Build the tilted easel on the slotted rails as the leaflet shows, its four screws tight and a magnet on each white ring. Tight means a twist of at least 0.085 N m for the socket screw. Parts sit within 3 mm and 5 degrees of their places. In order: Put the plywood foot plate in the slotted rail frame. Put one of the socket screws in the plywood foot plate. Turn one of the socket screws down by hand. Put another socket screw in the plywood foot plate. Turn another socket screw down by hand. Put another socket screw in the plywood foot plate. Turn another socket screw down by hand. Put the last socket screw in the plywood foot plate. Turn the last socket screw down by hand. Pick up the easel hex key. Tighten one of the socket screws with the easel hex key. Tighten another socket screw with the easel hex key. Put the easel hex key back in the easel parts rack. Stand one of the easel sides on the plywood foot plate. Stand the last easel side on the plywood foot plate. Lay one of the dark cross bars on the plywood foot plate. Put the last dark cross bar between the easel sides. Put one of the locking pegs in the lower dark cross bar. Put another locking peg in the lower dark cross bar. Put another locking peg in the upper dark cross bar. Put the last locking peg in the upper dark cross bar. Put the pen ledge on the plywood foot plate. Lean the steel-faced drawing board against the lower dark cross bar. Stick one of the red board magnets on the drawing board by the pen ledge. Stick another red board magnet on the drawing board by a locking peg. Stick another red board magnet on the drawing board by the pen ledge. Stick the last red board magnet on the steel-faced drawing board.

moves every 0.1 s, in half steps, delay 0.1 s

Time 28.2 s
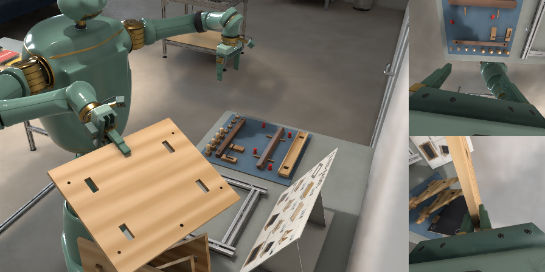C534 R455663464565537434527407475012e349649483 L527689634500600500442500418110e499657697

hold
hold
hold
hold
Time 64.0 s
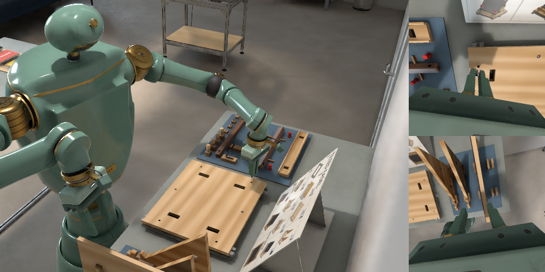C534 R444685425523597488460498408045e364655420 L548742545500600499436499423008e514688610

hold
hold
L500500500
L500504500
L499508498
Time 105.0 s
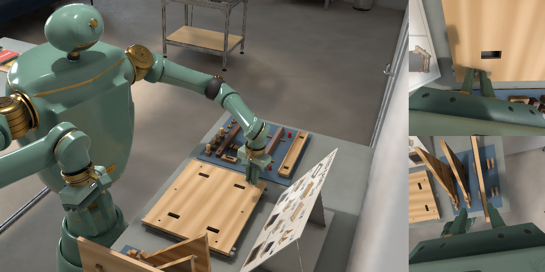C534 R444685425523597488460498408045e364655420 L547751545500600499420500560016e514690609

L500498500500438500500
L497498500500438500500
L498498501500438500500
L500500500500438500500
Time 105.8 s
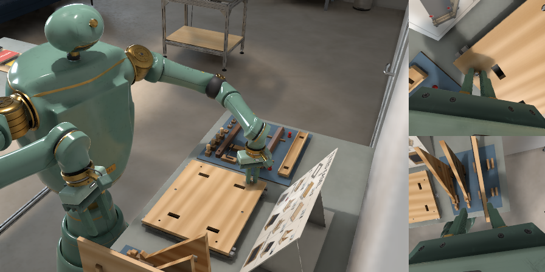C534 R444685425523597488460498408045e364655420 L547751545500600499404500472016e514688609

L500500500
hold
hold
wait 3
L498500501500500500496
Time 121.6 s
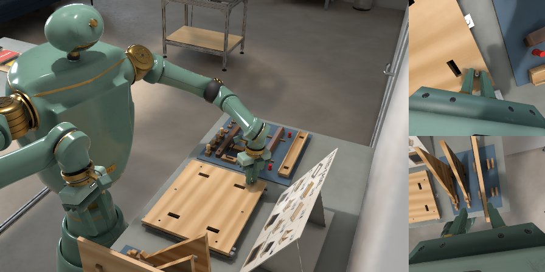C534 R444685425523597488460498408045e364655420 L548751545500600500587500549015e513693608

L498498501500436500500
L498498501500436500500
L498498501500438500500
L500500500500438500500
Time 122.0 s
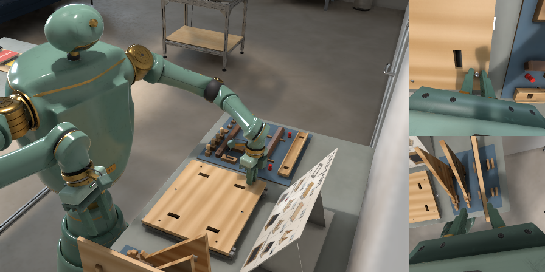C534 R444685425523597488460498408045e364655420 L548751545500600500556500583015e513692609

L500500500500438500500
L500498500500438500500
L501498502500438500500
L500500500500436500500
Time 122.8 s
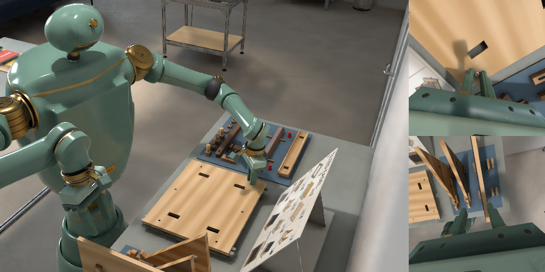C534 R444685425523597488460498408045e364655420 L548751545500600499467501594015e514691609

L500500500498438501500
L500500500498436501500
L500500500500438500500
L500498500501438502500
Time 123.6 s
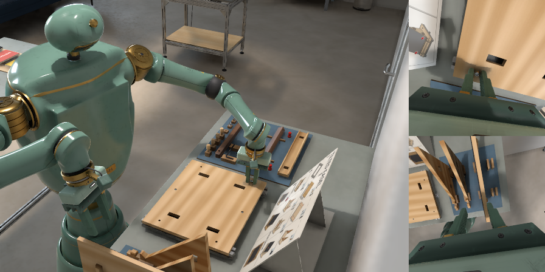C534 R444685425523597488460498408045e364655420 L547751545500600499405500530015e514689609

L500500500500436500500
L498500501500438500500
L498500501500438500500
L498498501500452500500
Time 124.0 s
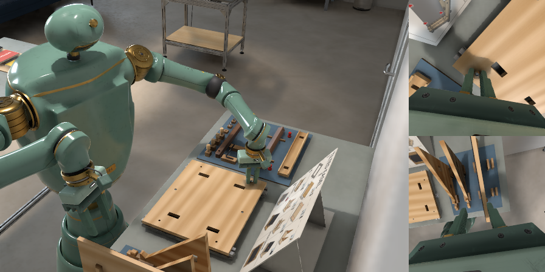C534 R444685425523597488460498408045e364655420 L547751545500600499401500484015e515688609

L500498500500476500500
hold
hold
L498500501
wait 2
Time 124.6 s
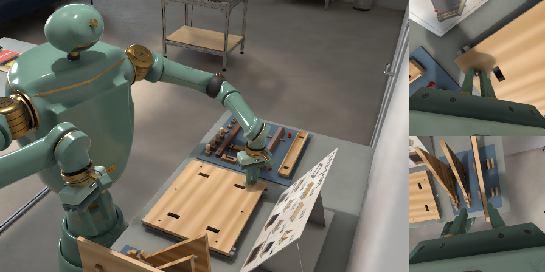C534 R444685425523597488460498408045e364655420 L547751545500600499405500468015e515688609

hold
L500498500500500500496
hold
L498498501500500500497
hold
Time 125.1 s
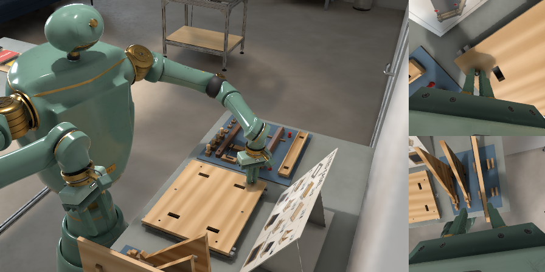C534 R444685425523597488460498408045e364655420 L547751545500600499405500468009e515688609

L498500501500500500497
hold
hold
hold
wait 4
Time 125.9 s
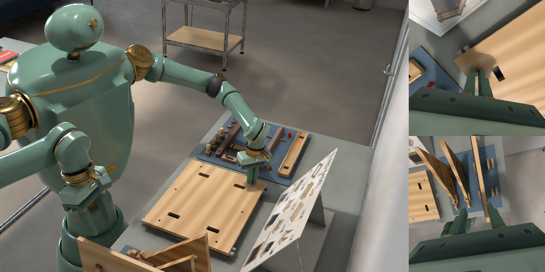C534 R444685425523597488460498408045e364655420 L547751545500600499405500468008e515688609

L500498500
hold
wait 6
L500498500500518500500
L500498500500550500500
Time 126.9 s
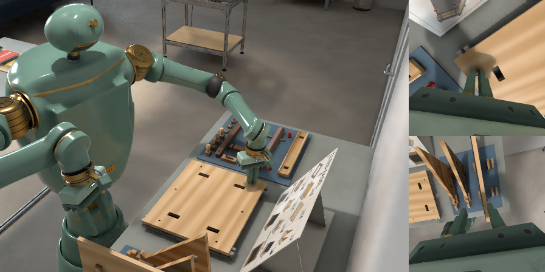C534 R444685425523597488460498408045e364655420 L547751545500600499405500468008e515688609

L500498500500572500500
L500498500500580500500
L500498500500580500500
L498498501499582498500
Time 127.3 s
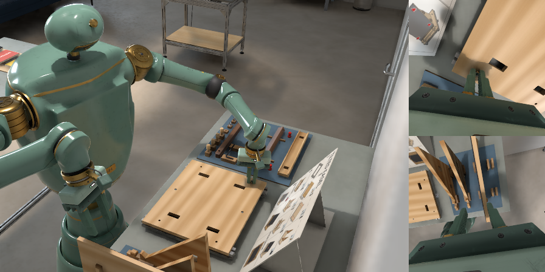C534 R444685425523597488460498408045e364655420 L547751545500600500402500520008e514689609

L498498501499582498500
L498498501500580500500
L498498501500580500500
L498498501500580500500
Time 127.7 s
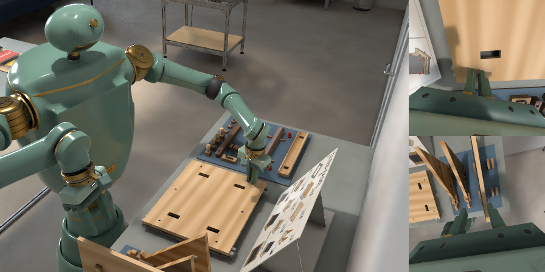C534 R444685425523597488460498408045e364655420 L547751545500600499430500572008e514690609

L498500501500582500500
L500500500500582500500
L500500500499582498500
L500500500499580498500
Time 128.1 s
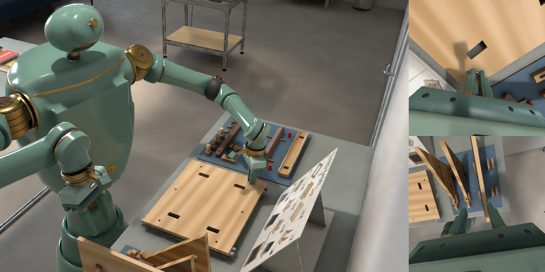C534 R444685425523597488460498408045e364655420 L548751545499600499483500599008e514691609

L498498501500580500500
L500498503500580500500
L498500501500580500500
L500500500499580498500
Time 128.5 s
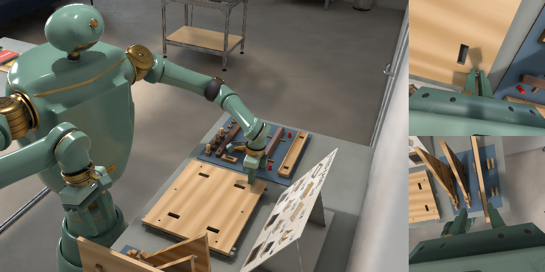C534 R444685425523597488460498408045e364655420 L548751545499600500542501591008e513692609

L500500500499582498500
L500498500500582500500
L500498500500580500500
L500498500500562500500
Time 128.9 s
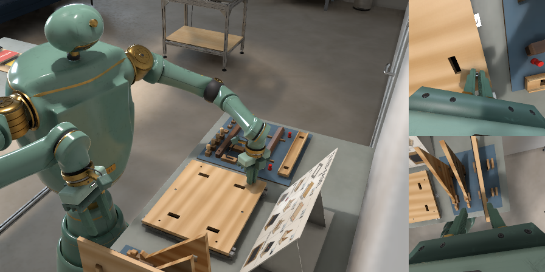C534 R444685425523597488460498408045e364655420 L548751545499600500586501552008e513693608

L500498500499532498500
hold
hold
L500498500500498500507
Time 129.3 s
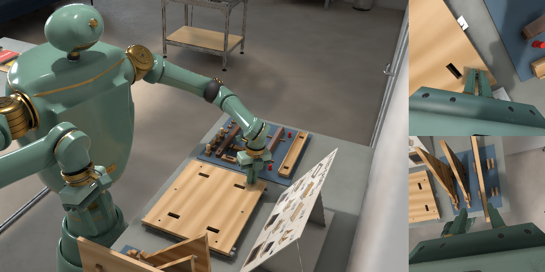C534 R444685425523597488460498408045e364655420 L548751545500600500595500532008e512693609

hold
L498500501
hold
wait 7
L500500500500500500496
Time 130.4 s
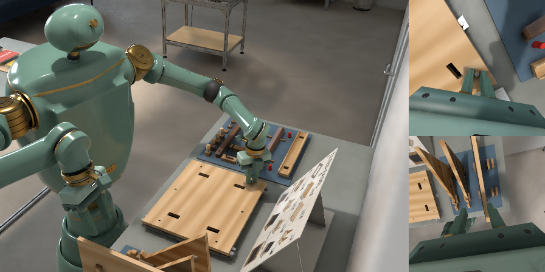C534 R444685425523597488460498408045e364655420 L548751545500600500595500533015e512693609

hold
L500498500500500500497
hold
L498498501500500500497
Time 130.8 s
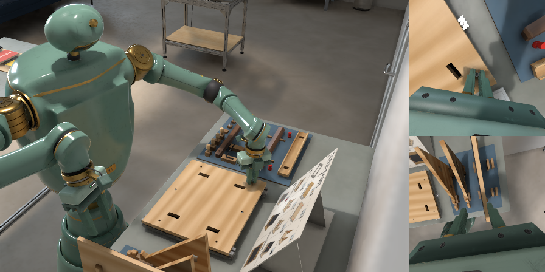C534 R444685425523597488460498408045e364655420 L548751545499600500595501533009e512693608

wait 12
L500498500
hold
hold
hold
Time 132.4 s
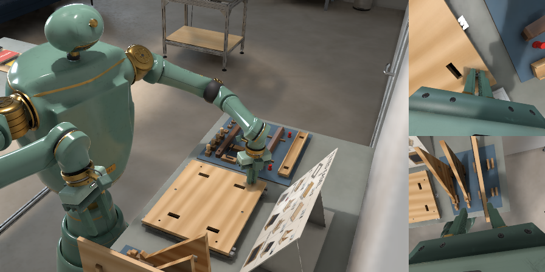C534 R444685425523597488460498408045e364655420 L548751545499600500595501533008e512693608

L500500500500500500507
hold
hold
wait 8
L498498501500486500500
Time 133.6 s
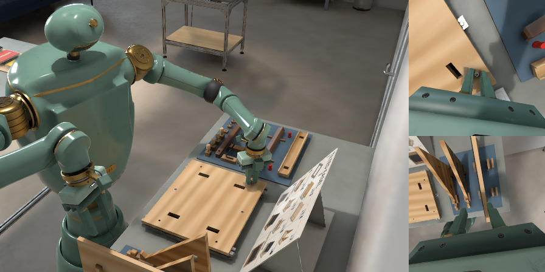C534 R444685425523597488460498408045e364655420 L548751545499600500594501533016e512693608

L498498501500462500500
L500500500500444500500
L500500500500438500500
L498498501500436500500
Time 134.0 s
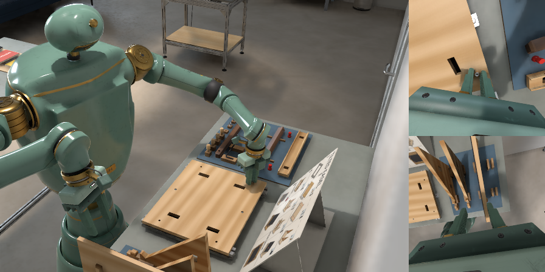C534 R444685425523597488460498408045e364655420 L548751545499600500581501559016e513693608

L498498501500438500500
L501498502500438500500
L501500502500436500500
L498500501500436500500
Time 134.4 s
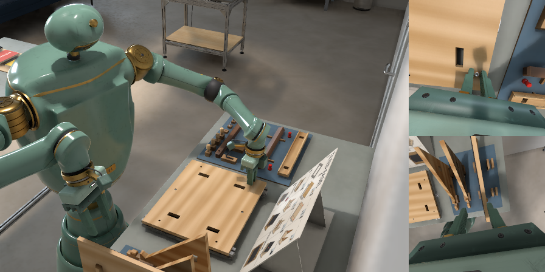C534 R444685425523597488460498408045e364655420 L548751545499600499546501589015e513692609

L498498501500438500500
L500498500500438500500
L500500500500438500500
L500500500500438500500
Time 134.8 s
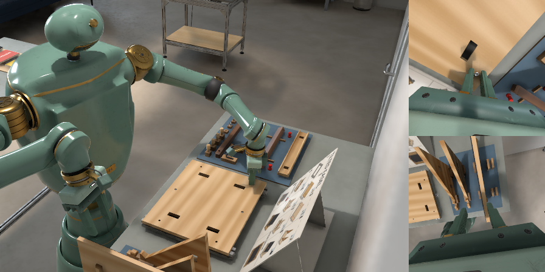C534 R444685425523597488460498408045e364655420 L548751545500600499500501600015e513691609

L500498500498438501500
L499498498498438501500
L500500500500438500500
L500500500500438500500
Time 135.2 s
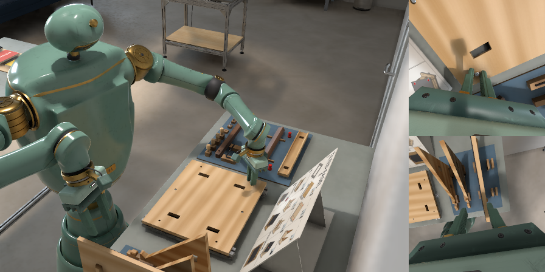C534 R444685425523597488460498408045e364655420 L548751545500600498456501590015e514690609

L498500501500436500500
L498498501500436500500
L498498501500438500500
L500500500501438502500
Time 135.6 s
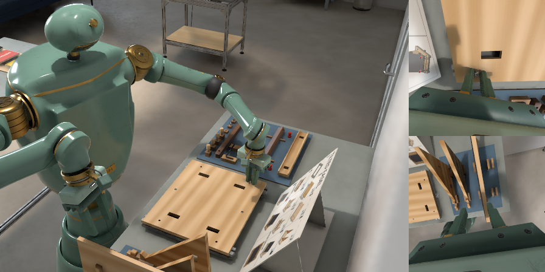C534 R444685425523597488460498408045e364655420 L548751545501600499420501560015e514690609

L500500500501438502500
L500498500500438500500
L498498501500438500500
L498500501500436500500
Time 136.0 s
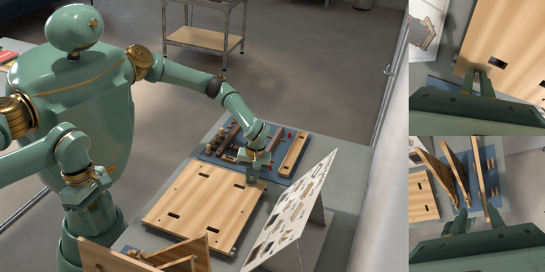C534 R444685425523597488460498408045e364655420 L547751545501600499402501518015e514689609

L498500501500436500500
L500500500500438500500
L500498500500452500500
L500498500500476500500
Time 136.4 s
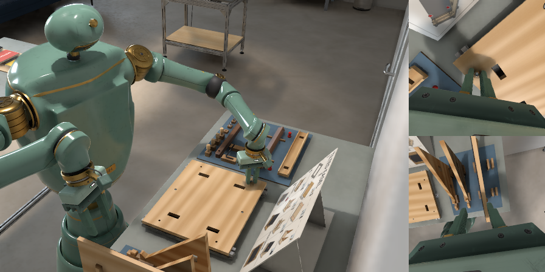C534 R444685425523597488460498408045e364655420 L547751545501600500404501473015e515688609

hold
hold
L498500501
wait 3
L498498501500500500496
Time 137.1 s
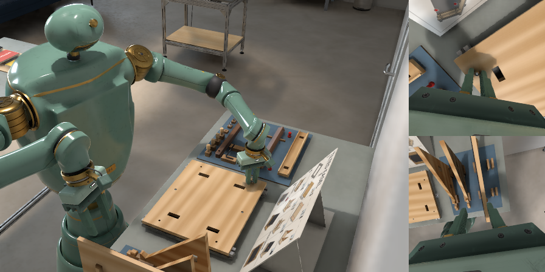C534 R444685425523597488460498408045e364655420 L547751545501600500405501467015e515688609

hold
L500500500500500500496
L500500500500500500497
hold
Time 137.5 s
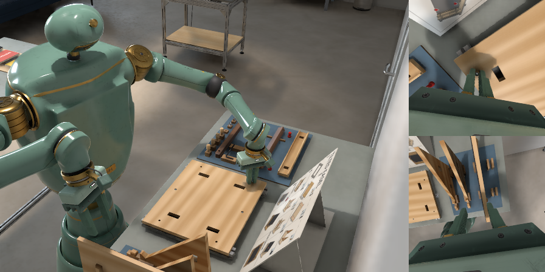C534 R444685425523597488460498408045e364655420 L547751545501600500405501467009e515688609

L500498500500500500497
hold
hold
hold
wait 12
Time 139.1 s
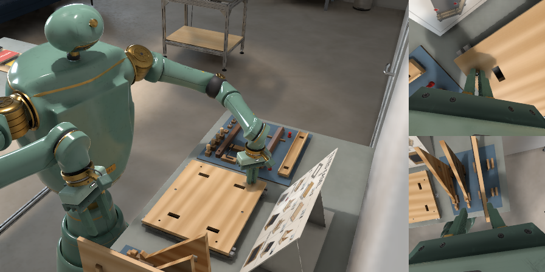C534 R444685425523597488460498408045e364655420 L547751545501600500405501467008e515688609

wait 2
L500498500499506498500
L500498500499520498500
L500498500500528500500
L500498500500530500500
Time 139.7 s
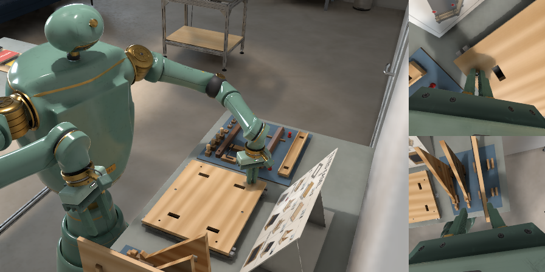C534 R444685425523597488460498408045e364655420 L547751545501600499404501474009e515688609

L500498500500532500500
L500498500500532500500
L498498501500532500500
L498498501500532500500
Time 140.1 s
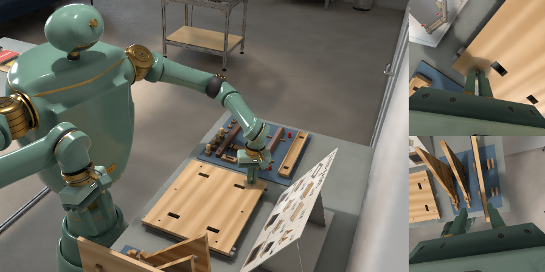C534 R444685425523597488460498408045e364655420 L547751545501600499400501496008e514688609

L498498501500530500500
L498498501500530500500
L498498501500532500500
L498498501500532500500
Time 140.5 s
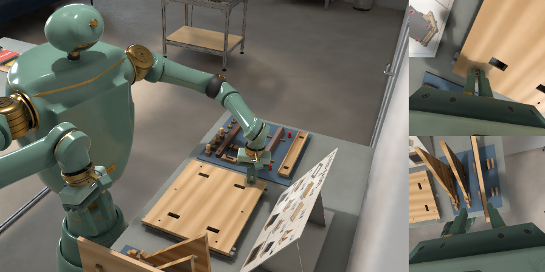C534 R444685425523597488460498408045e364655420 L547751545500600499402500519008e514689609

L498498501500530500500
L500498500500532500500
L500498500500532500500
L498498501499530498500
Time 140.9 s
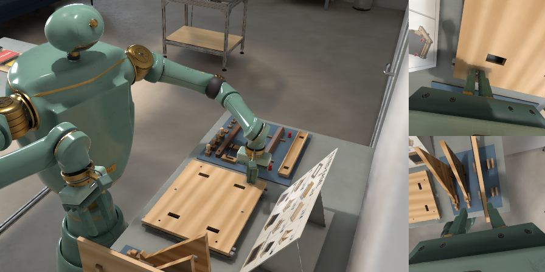C534 R444685425523597488460498408045e364655420 L547751545500600499409500542009e514689609

L498500501499530498500
L498500501500532500500
L500500500500524500500
L500500500500512500500
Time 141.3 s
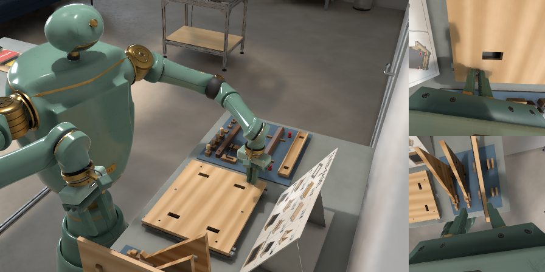C534 R444685425523597488460498408045e364655420 L548751545500600499421501562009e514690609

hold
hold
L498500501500504500500
L498500501500530500500
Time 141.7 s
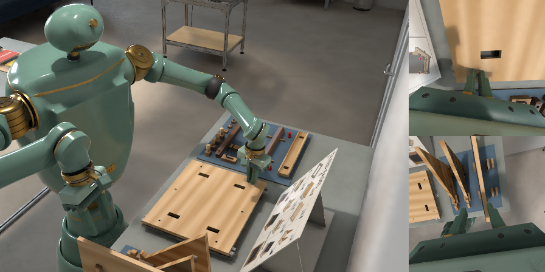C534 R444685425523597488460498408045e364655420 L548751545500600499425501566009e514690609

L500500500500558500500
L500500500500572500500
L500500500500576500500
L500500500500576500500
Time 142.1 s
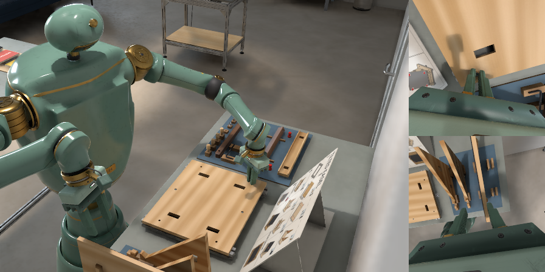C534 R444685425523597488460498408045e364655420 L548751545500600499452501588009e514690609

L500500500499576498500
L500498500499574498500
L500498500500576500500
L500498500500576500500
